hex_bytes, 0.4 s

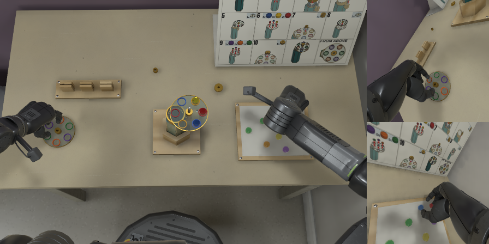R 290 1045 380, 1 100 0, 60 0 80, 15, tips 15 26 124, 15 68 125, 6 44 74, -10 40 66, -21 39 60. L -369 1040 317, -1 100 0, -55 0 -83, 17, tips 15 -24 124, 15 -70 125, 7 -43 74, -10 -41 66, -22 -39 59. Base. Camera 1091, 1 95 31, 100 -1 0

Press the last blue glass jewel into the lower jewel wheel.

8007FA81B800800800D74800800800800800800800800800800800800800800800800800800800800800D1D800800800800800800800800800800800800800800800800800800
